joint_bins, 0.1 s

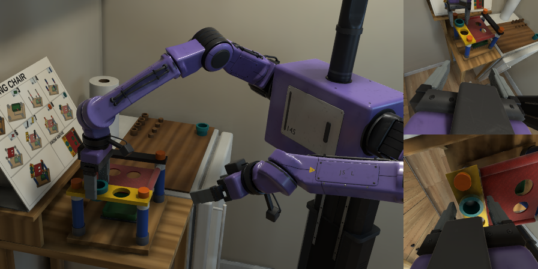R joints 123 -10 -14 65 39 -71 57, 630 -239 1032, 0 0 -100, -72 -69 0, 74. L joints 118 57 60 120 -39 -33 -31, 474 46 1139, 20 -79 -57, -97 -24 0, 94. Torso joints 835. Base. Camera 1059 785 1735, -53 -72 -44, -82 56 7

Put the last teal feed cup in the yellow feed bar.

130 128 128 129 128 127 128 199 128 128 128 128 128 128 128 255 128 128 128 128
